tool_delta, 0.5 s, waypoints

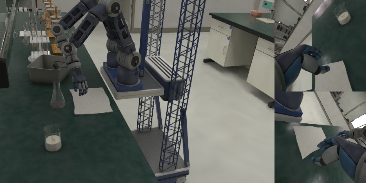R -349 638 1539, 0 100 0, 70 0 -71, 38, tips 12 14 104, 18 65 105, 3 65 105, -10 65 102. L -255 662 1263, 0 100 0, -64 0 77, 38, tips 12 -14 104, 18 -65 105, 3 -65 105, -10 -65 102. Camera 1641, 3 45 89, 100 -7 0

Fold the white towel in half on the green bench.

R492519538500500433500t500500499i500500500m500500500r500500500 L504503529499500436500t500500499i500500500m500500500r500499500
